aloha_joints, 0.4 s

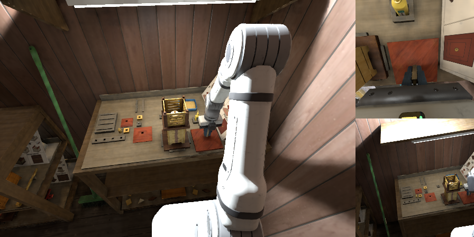R joints 8 29 121 0 30 -12, 500 -65 67, 0 0 -100, 6 -100 0, 12. Torso joints 530. Head -6 46. Camera 3 142 722, 69 -7 -72, -10 -100 0
[0.146, 0.506, 2.112, 0.000, 0.523, -0.201, 0.11, 0.530, -0.097, 0.809]

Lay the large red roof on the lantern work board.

[0.146, 0.508, 2.112, -0.001, 0.521, -0.200, 0.23, 0.530, -0.097, 0.808]
